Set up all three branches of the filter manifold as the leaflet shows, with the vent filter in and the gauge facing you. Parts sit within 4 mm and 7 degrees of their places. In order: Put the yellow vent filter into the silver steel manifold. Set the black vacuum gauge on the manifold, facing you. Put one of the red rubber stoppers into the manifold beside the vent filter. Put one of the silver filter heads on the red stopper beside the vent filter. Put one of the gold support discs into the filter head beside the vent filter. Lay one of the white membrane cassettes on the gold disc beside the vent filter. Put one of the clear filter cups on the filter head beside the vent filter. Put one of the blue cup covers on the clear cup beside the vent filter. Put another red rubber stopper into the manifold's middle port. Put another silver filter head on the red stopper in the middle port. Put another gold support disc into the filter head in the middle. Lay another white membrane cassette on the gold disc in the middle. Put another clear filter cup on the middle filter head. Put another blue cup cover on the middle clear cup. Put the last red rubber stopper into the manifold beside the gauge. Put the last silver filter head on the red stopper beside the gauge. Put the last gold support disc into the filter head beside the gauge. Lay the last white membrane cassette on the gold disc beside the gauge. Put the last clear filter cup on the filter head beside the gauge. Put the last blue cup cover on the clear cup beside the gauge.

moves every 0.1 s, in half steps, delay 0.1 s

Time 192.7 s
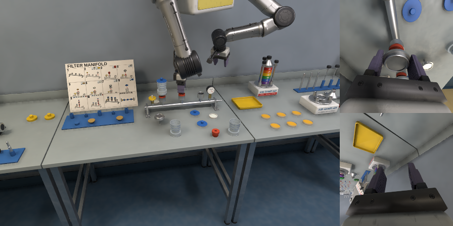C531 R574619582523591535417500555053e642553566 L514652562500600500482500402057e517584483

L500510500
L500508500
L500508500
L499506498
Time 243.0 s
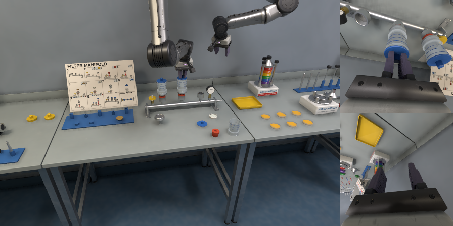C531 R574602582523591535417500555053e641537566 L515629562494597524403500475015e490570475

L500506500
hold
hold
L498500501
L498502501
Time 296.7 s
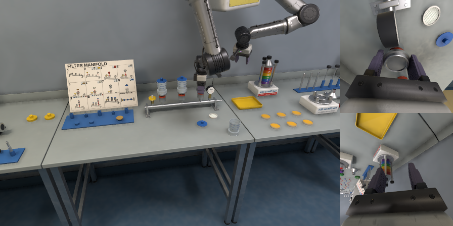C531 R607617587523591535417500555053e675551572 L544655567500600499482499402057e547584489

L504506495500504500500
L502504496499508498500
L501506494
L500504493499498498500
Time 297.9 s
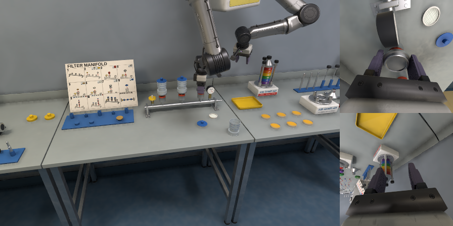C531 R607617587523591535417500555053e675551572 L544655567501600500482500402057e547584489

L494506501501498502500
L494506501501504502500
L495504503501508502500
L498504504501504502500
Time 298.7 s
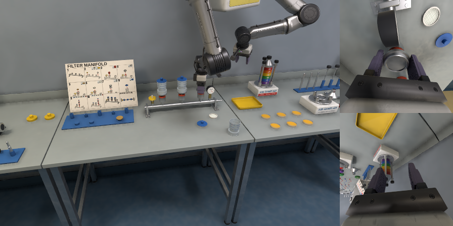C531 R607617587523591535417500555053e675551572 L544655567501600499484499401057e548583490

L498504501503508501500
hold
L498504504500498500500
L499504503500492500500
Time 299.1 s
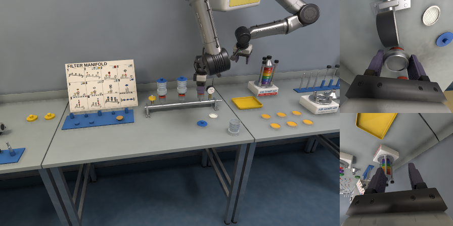C531 R607617587523591535417500555053e675551572 L544655567500600500481500402057e547584489

L498504501
L498504501501502502500
L499504503501508502500
L498504501
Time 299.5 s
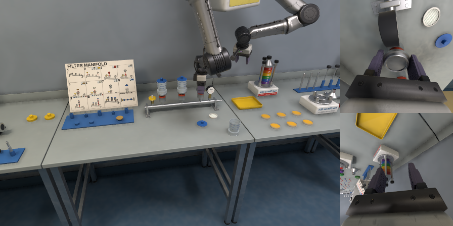C531 R607617587523591535417500555053e675551572 L544655567500600499483499401057e548583490

L498504501502498499500
L498504504500494500500
L499506503500494500500
L498504501503500501500
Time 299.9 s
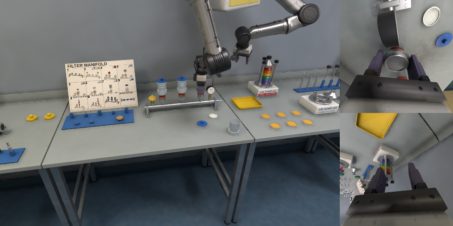C531 R607617587523591535417500555053e675551572 L544655567500600499483499401057e548583490

L499504503503506501500
L499504503500506500500
L499504503500502500500
L501504502502496499500
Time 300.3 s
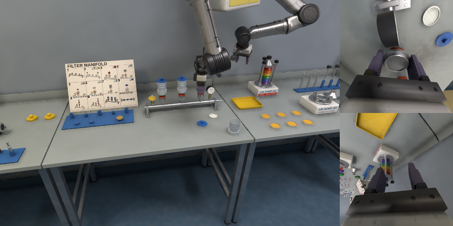C531 R607617587523591535416500555053e675551572 L544655567500600499481499402057e548584490

L501504502502492499500
L501504502500496500500
L503504501501504502500
L502504499503508501500
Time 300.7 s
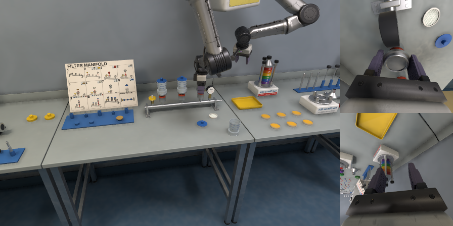C531 R607617587523591535417500555053e675551572 L544655567500600499484499401057e549583490

L502504499502504499500
L499504498500496500500
L499506498500494500500
hold
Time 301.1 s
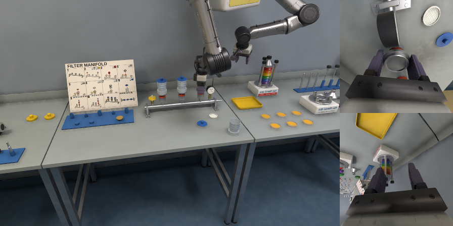C531 R607617587523591535417500555053e675551572 L544655567500600500482499402057e548583489

L499504498500502500500
L497504499500506500500
hold
L496504500500498500500
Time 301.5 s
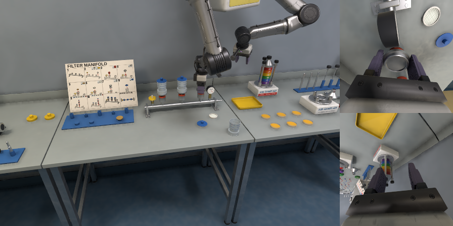C531 R607617587523591535416500555053e675551572 L544655567500600500482500402057e548583489

L497506502500494500500
hold
L499504503501500502500
L499504503501506502500
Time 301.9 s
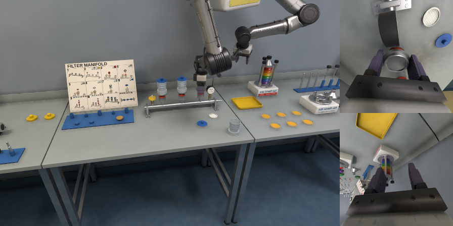C531 R607617587523591535416500555053e675551572 L544655567500600499484499401057e548583490

hold
L501504502502500499500
L501504502502496499500
L503504501500494500500
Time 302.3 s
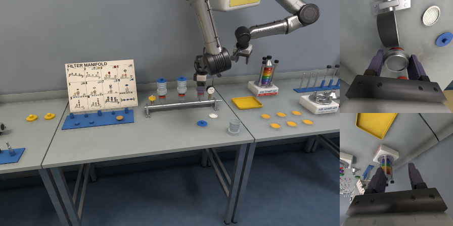C531 R607617587523591535416500555053e675551572 L544655567500600499482499402057e548583490

L503504501500498500500
L503504498502504499500
L503504498502508499500
hold
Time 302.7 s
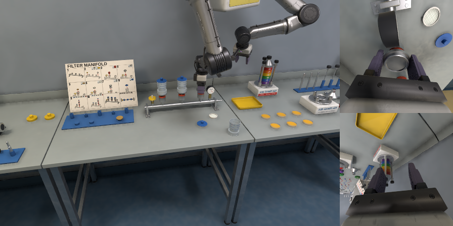C531 R607617587523591535417500555053e675551572 L544655567500600499483499401057e549583490

hold
L502500499500500500500
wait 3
L500500500500500500515
L500500500500500500511
hold
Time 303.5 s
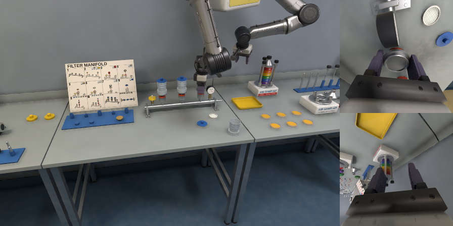C531 R607617587523591535417500555053e675551572 L544655567499600500481500402057e548583489

hold
hold
hold
hold
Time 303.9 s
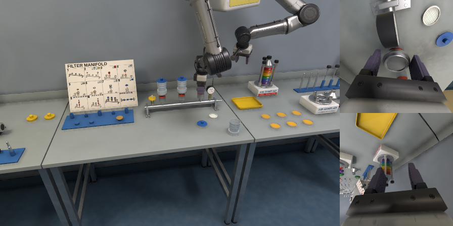C531 R607617587523591535416500555053e675551572 L544655567499600500481500402068e548583489

hold
L502486499500496500500
L502472496
L503462489499496498500
L500458477
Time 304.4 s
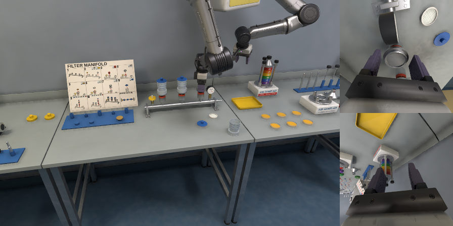C531 R607617587523591535417500555053e675551572 L545651566500600500483500401068e549582488

L500460458
L497468438
L486482427
L473496422e472472428
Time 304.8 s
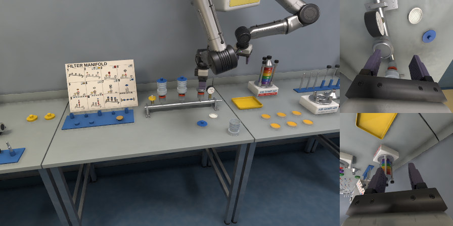C531 R607617587523591535417500555053e675551572 L544643556500600499484499401068e551578479

L458504425
L446508427
L440510433
L436512434e444474447
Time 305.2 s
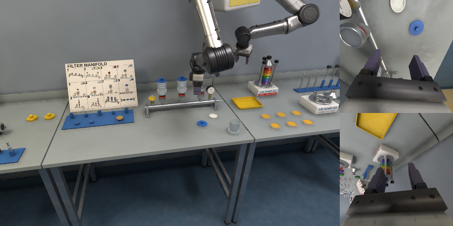C531 R607617587523591535417500555053e675551572 L534644539500600499484499401068e544572464

L432512436
L427514439500500500490
L427514446
L424516457e439484474
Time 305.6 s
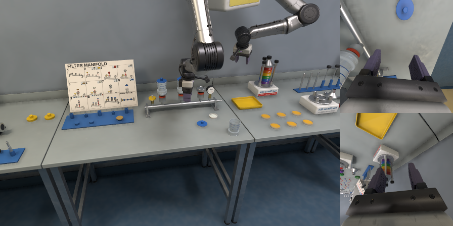C531 R607617587523591535416500555053e675551572 L519647526500600499484499401068e531567454

L418518470
L411520482
L408520488
L409522490
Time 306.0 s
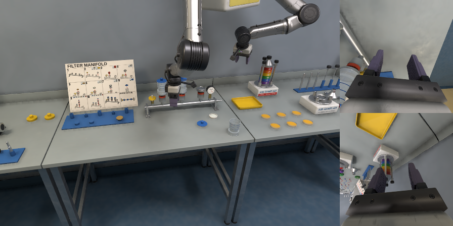C531 R607617587523591535416500555053e675551572 L501651520500600499484499401058e518565451

L408522491
L406520492
L405520490
L406520492e439502516
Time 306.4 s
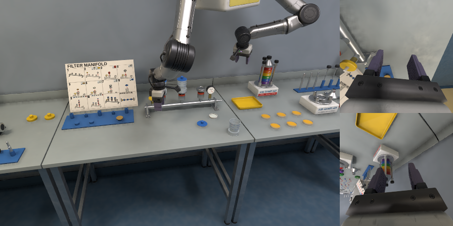C531 R607617587523591535416500555053e675551572 L480656518500600499484499401058e505566453

L407520494
L406518496
L409520497
L411522501
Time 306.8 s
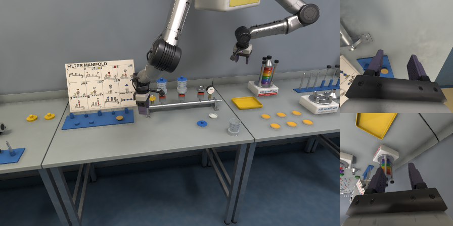C531 R607617587523591535416500555053e675551572 L460660517500600499484499401058e493567458

L416524512
L420524523
L423528535
L427532542
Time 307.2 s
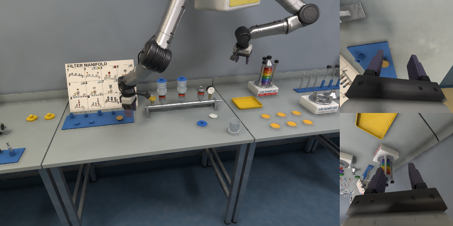C531 R607617587523591535416500555053e675551572 L441666520501600499484500401058e484571468

L430536543
L438538536
L453532527
L469524519
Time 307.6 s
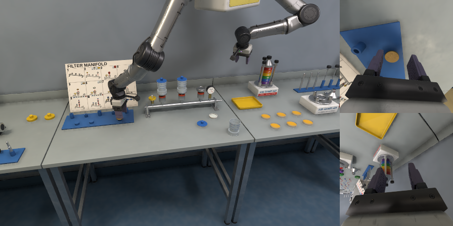C531 R607617587523591535416500555053e675551572 L427674528501600499484500401058e476576486

L486522511
L496522505
L500518500
L502512499
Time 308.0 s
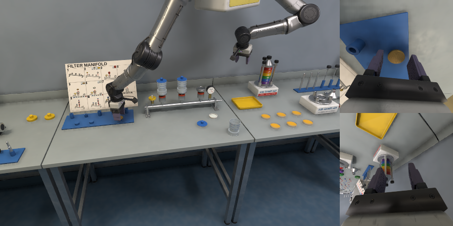C531 R607617587523591535416500555053e675551572 L424679531501600499484499401058e474578496

L499510498
L499510498
L500506500
hold
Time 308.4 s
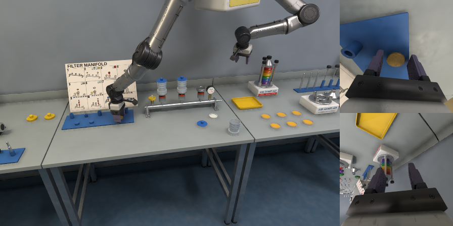C531 R607617588523591535417500555053e675551572 L424681530500600499484499401058e474579498

hold
L498498501500500500495
L498496501500500500460
L498496501500500500460
L499498498500500500460
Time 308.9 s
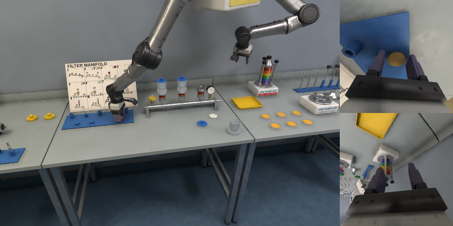C531 R607617587523591535417500555053e675551572 L423681531500600499484499401048e473579498

L500500500500498500460
L500500500500500500490
L500500500500500500490
L500500500500500500490
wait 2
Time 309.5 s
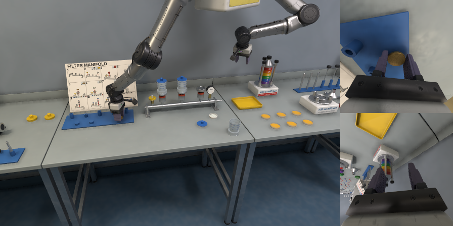C531 R607617587523591535417500555053e675551572 L423680531500600499484499401039e473579498

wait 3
L500484500
L502466499501502502500
L511460491
L527460483
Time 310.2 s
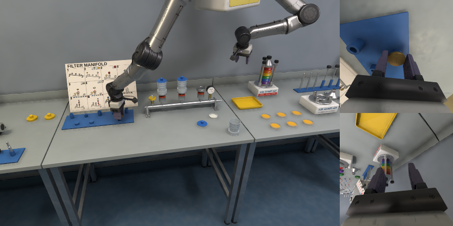C531 R607617588523591535417500555053e675551572 L423677531500600499483499401039e474578494

L546460472
L559460462
L570464457
L576468460
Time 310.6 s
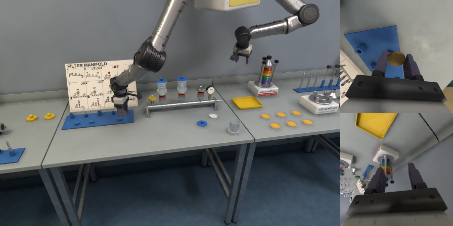C531 R607617587523591535417500555053e675551572 L432668525499600500483499401039e479574477

L580472465e532466429
L584474472
L587476484
L591478496
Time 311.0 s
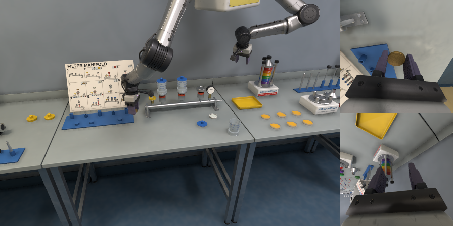C531 R607617587523591535417500555053e675551572 L450661517499600500483500401039e487567462

L591480503
L589482507
L591482507
L596480507
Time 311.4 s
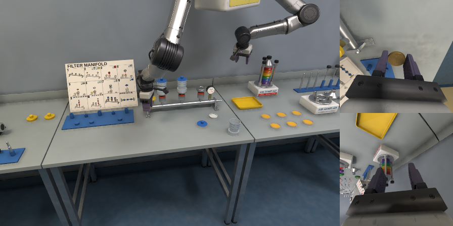C531 R607617587523591535417500555053e675551572 L469656517499600500483500401039e496565455

L595480505
L593480506
L591480507
L591480507
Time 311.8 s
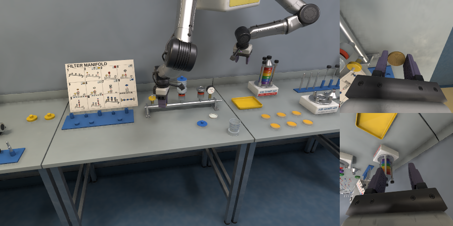C531 R607617587523591535417500555053e675551572 L490652519499600500483500401039e509564451

L590482513
L587482519
L583484531
L576486540
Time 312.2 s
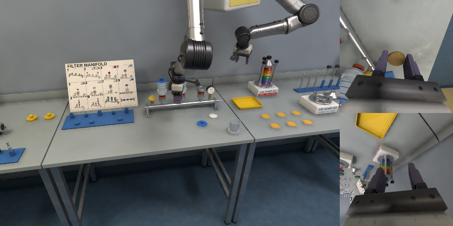C531 R607617587523591535417500555053e675551572 L510648521499600500483500401039e522564450

L573490554e551524534
L569492563
L569494566
L569496566
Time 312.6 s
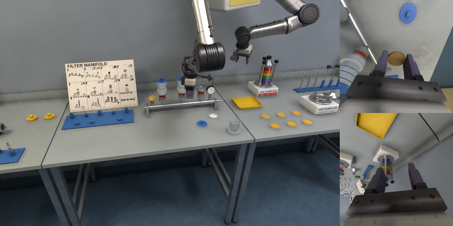C531 R607617587523591535417500555053e674551572 L526645532499600500483500401039e535569457

L565496568
L560496571
L544496576e532528563
L529500578
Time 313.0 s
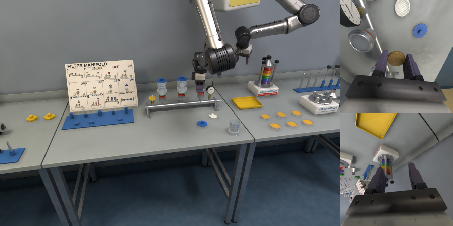C531 R607617587523591535416500555053e674551572 L540644547499600500483500401039e547574469

L513504572
L507508557
L502510541
L499510529
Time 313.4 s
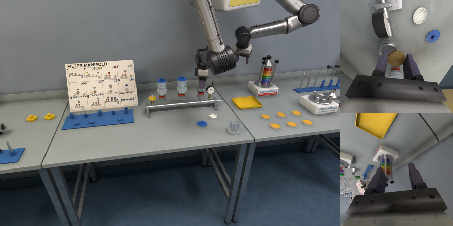C531 R607617588523591535416500555053e675551572 L545645563499600500483500401039e551580483

L498510515
L499510506
L498510501
L499508503
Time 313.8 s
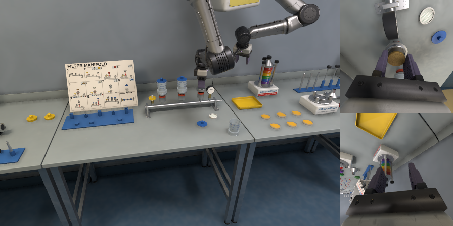C531 R607617587523591535417500555053e675551572 L544647567499600500483499401039e550582487

hold
L500502500
hold
hold
hold
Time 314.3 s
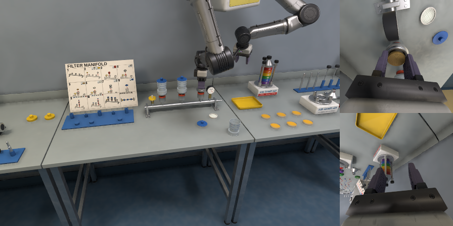C531 R607617587523591535416500555053e675551572 L544649567500600500483500401039e550582488

hold
L501502497
L499504498
L499506498
hold
L500502500
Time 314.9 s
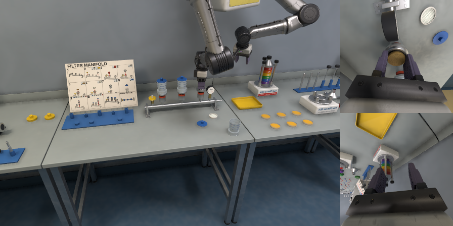C531 R607617587523591535416500555053e675551572 L544650567500600500483500401039e550582488

L500502500
L500502500
L500502500
hold
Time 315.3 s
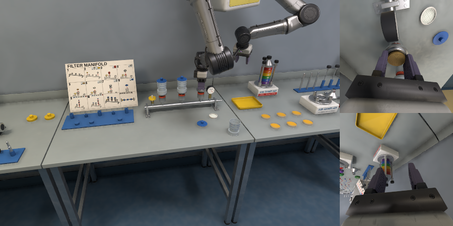C531 R607617587523591535416500555053e675551572 L544650566500600500483500401039e550582488

L498502501
hold
L500502500
L500502500
L500500500
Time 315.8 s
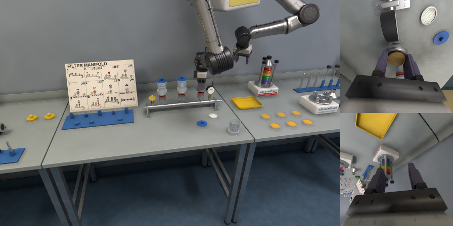C531 R607617587523591535417500555053e675551572 L544651567500600500483500401039e550582488

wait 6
L503500501500500500514
hold
hold
hold
hold
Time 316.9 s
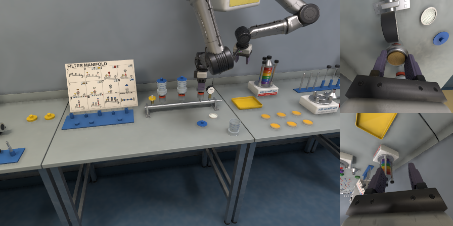C531 R607617587523591535417500555053e675551572 L544651567500600500483500401048e550582488

hold
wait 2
L498494501
L498490501
L500492500
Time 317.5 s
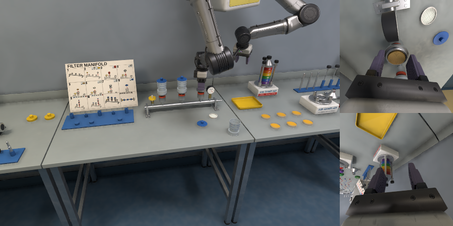C531 R607617587523591535417500555053e675551572 L544650567500600500483500401053e550582488

L502494499
hold
hold
L500500500500500500461
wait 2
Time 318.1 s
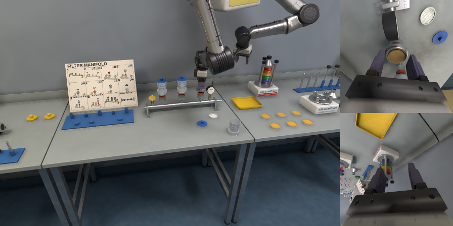C531 R607617587523591535417500555053e675551572 L544649567500600500483500401053e550582488

hold
hold
hold
hold
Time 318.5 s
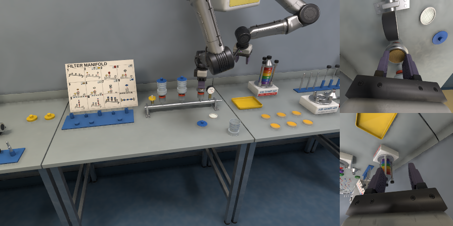C531 R607617587523591535417500555053e675551572 L544649567500600500483500401029e550582488

hold
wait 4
L500502500
L500504500
L500504500
